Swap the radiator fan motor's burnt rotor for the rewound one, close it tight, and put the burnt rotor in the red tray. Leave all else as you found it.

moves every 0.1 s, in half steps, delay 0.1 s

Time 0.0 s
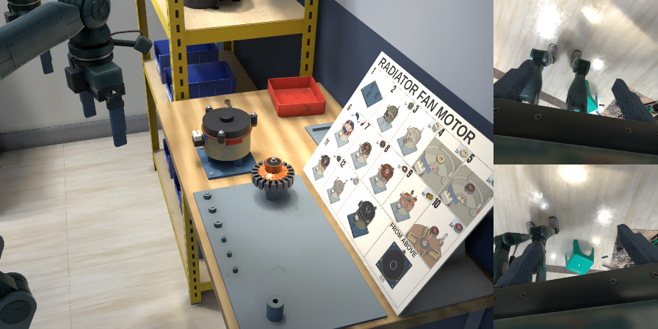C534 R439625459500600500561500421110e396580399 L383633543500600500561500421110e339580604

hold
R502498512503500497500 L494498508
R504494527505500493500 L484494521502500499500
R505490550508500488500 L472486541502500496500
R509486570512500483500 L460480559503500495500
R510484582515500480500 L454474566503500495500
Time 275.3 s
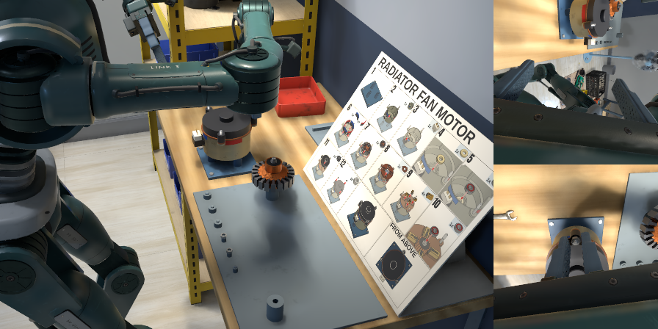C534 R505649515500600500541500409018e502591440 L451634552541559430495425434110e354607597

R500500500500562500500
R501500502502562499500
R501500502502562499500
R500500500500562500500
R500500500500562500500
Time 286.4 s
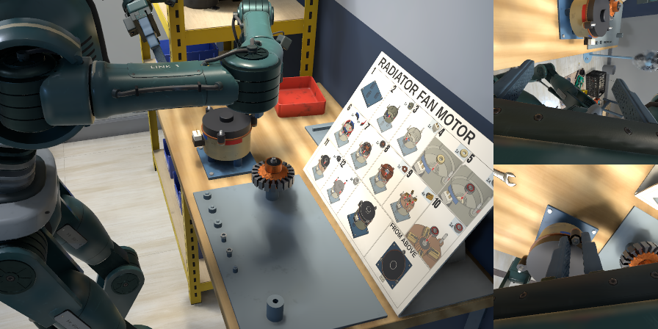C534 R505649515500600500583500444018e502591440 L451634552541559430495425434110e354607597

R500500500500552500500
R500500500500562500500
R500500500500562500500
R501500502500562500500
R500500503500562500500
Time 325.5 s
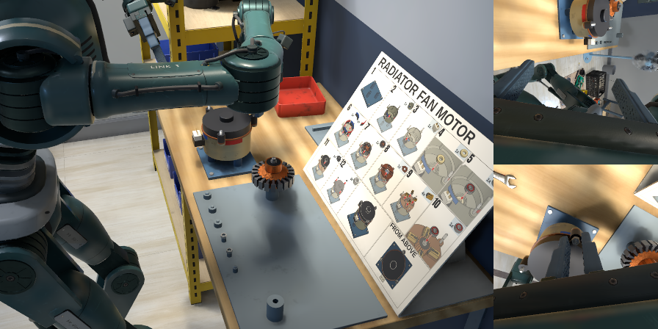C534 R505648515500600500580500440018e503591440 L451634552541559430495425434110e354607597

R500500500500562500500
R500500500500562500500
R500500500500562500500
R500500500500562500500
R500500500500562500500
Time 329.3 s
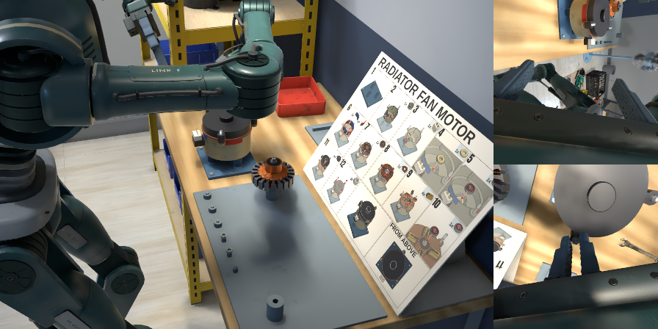C534 R505648515500600500417500556013e502593440 L451634552541559430495425434110e354607597

hold
R500500500500500500497
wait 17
R500500500500496500500
R500500500500484500500
R500500500500474500500
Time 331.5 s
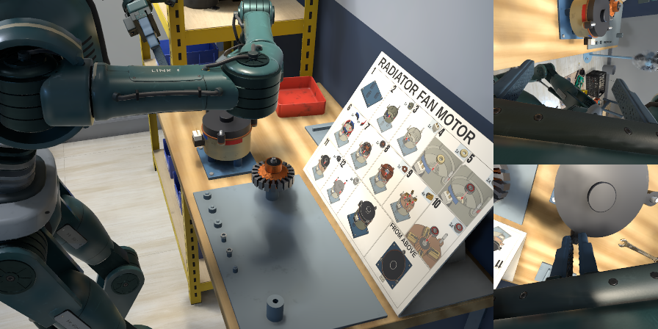C534 R505648515500600500416499554010e502593440 L451634552541559430495425434110e354607597

R500500500500470500500
R500500500500468500500
R500500500500468500500
R500500500500470500500
R500500500500470500500
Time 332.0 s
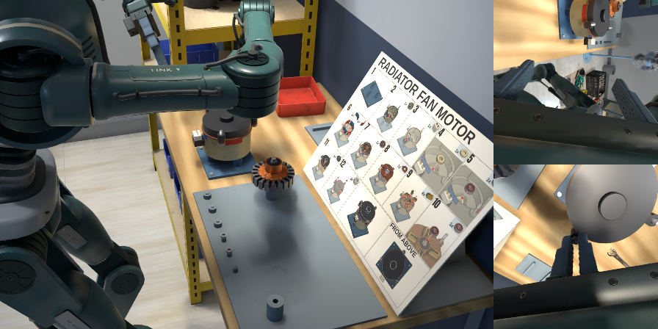C534 R505648515500600500404499527010e502593440 L451634552541559430495425434110e354607597

R500500500500470500500
R500500500500468500500
R500500500500468500500
R500500500500470500500
R500500500500470500500
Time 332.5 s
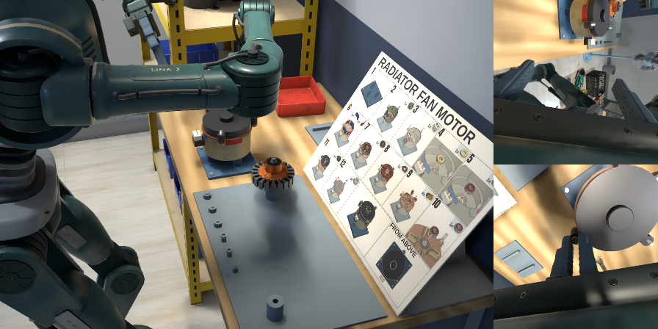C534 R505648515499600500400499498010e502593440 L451634552541559430495425434110e354607597

R500500500500470500500
R500500500500470500500
R500500500500470500500
R500500500500468500500
R500500500500470500500
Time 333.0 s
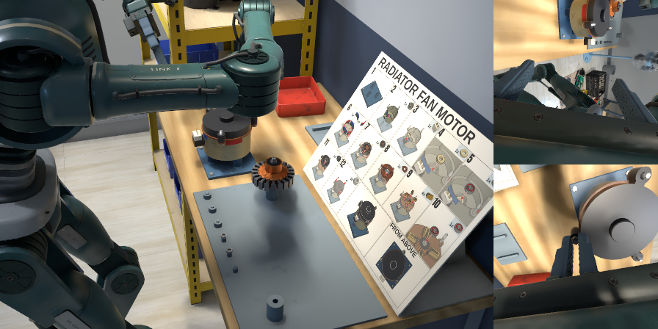C534 R505648515500600500405499470010e502592440 L451634552541559430495425434110e354607597

R500500500500474500500
R500500500500484500500
hold
hold
R500500500500492500500
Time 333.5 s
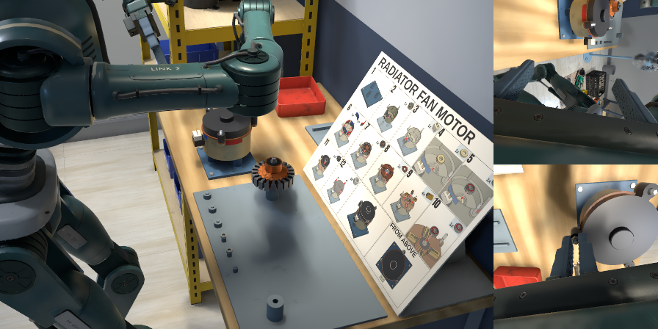C534 R505648515500600500410499455010e502592440 L451634552541559430495425434110e354607597

R500500500500464500500
R500500500502438499500
R500500500502426499500
R500500500500426500500
R500500500500426500500
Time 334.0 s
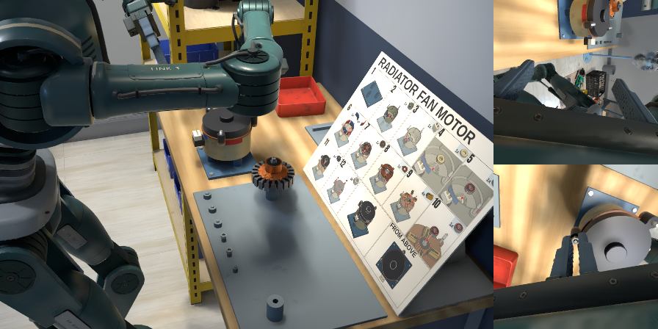C534 R505648515500600500439500421010e503592439 L451634552541559430495425434110e354607597

R500500500500424500500
R500500500500424500500
R500500500500426500500
R500500500500426500500
R500500500500424500500
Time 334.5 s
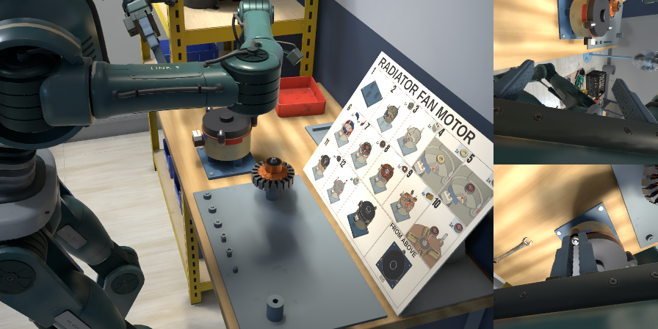C534 R505648515500600500505500400010e503592439 L451634552541559430495425434110e354607597

R500500500500426500500
R500500500500426500500
R500500500500426500500
R500500500500426500500
R500500500500434500500
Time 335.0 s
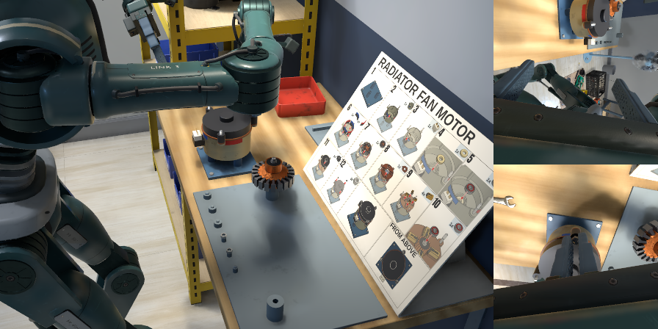C534 R505648515500600500568500426010e503591439 L451634552541559430495425434110e354607597

R500500500500462500500
hold
hold
R500500500500500500500
hold
R500498500
hold
hold
R500496500
R500500500
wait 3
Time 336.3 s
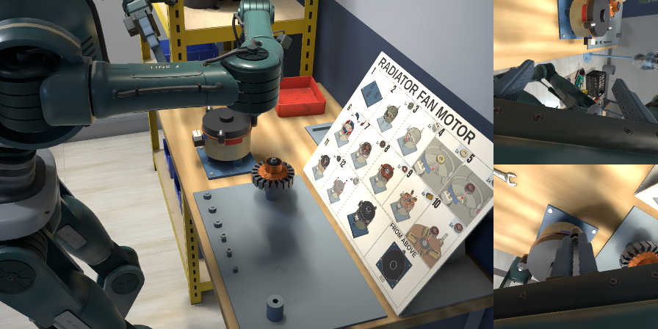C534 R505648515500600500583500444010e503591440 L451634552541559430495425434110e354607597

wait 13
R500500500500500500508
hold
hold
hold
hold
hold
hold
hold
hold
hold
hold
R500500500500508500500
R500500500500530500500
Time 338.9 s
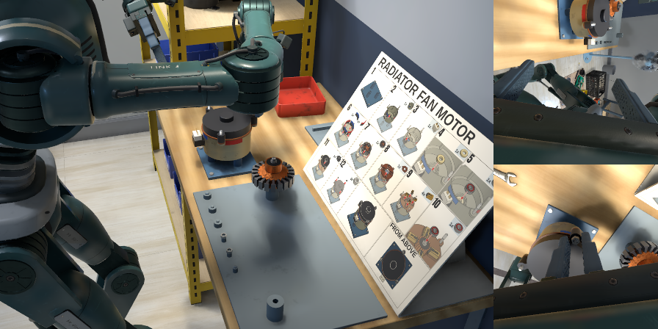C534 R505648515500600500583500444018e503591440 L451634552541559430495425434110e354607597

R500500500500552500500
R500500500500562500500
R500500500500562500500
R500500500500562500500
R500500500500562500500
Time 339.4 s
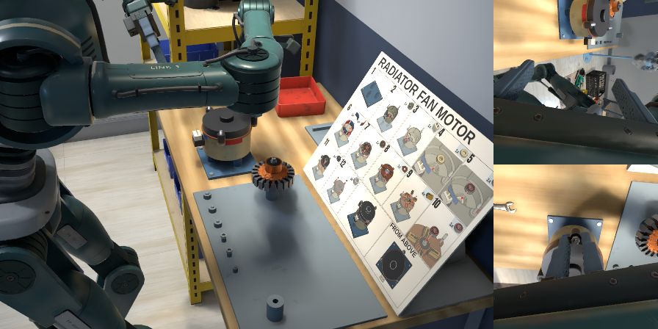C534 R505648515500600500551500414018e503591439 L451634552541559430495425434110e354607597

R501500502500562500500
R501500502500562500500
R500500500500562500500
R500500500500562500500
R500500500500562500500
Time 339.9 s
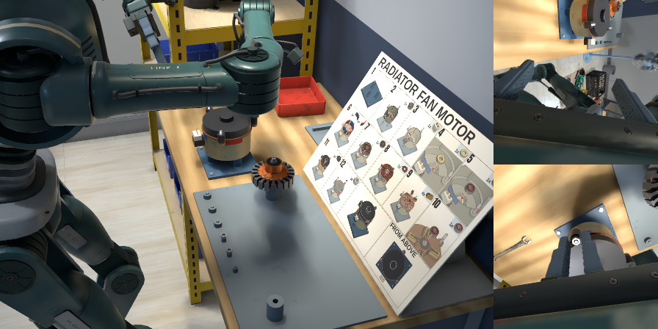C534 R505648515500600500495500400018e503592440 L451634552541559430495425434110e354607597

R500500500500562500500
R500500500500562500500
R500500500500562500500
R500500500500562500500
R500500500500562500500
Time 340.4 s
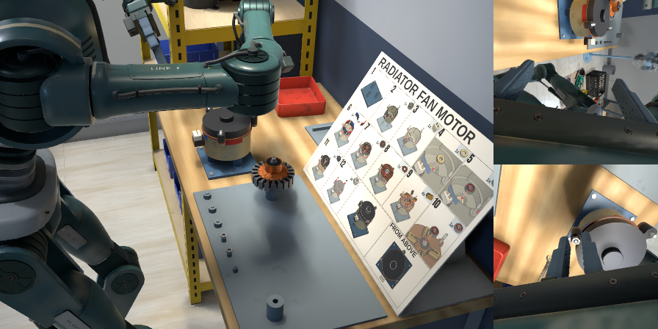C534 R505648515500600500441500419018e502592440 L451634552541559430495425434110e354607597

R499500498500562500500
R499500498500562500500
R502500499500562500500
R501500502500562500500
R500500500500562500500
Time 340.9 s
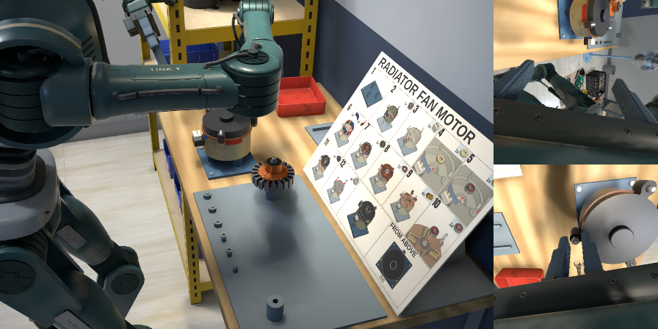C534 R505648515500600500407500464018e503592439 L451634552541559430495425434110e354607597

R500500500500562500500
R500500500500562500500
R500500500500562500500
R500500500500562500500
R500500500500562500500
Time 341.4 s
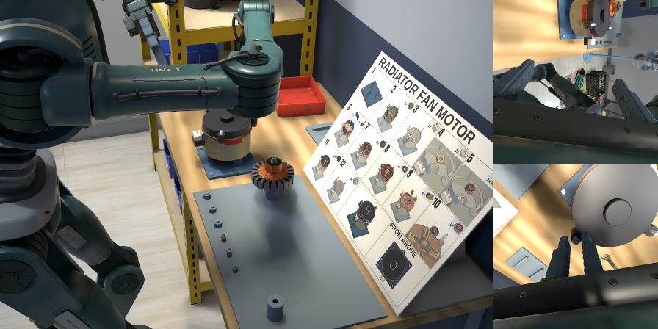C534 R505648515500600500402500522018e502593439 L451634552541559430495425434110e354607597

R500500500500554500500
R500500500500532500500
hold
hold
hold
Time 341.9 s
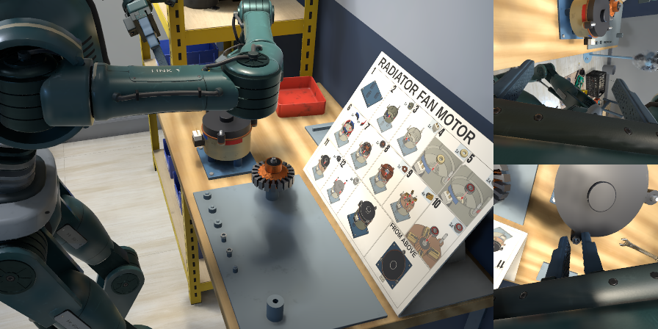C534 R505648515500600500417500556018e502593439 L451634552541559430495425434110e354607597

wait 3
R500500500500500500495
hold
R499500498500500500495
R499500498500500500496
R500500500
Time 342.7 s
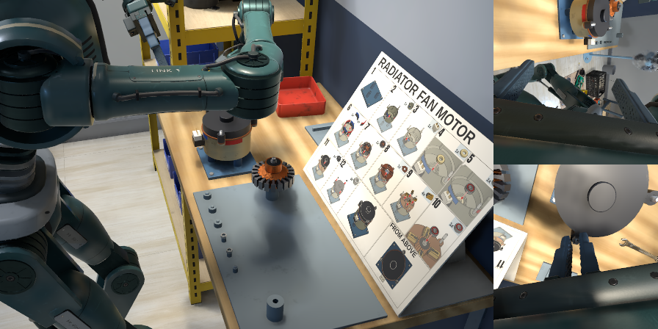C534 R505648515500600500417500556012e502593439 L451634552541559430495425434110e354607597

R500500500500500500497
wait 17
R500500500500490500500
R500500500500460500500
R500500500500432500500
R500500500500422500500
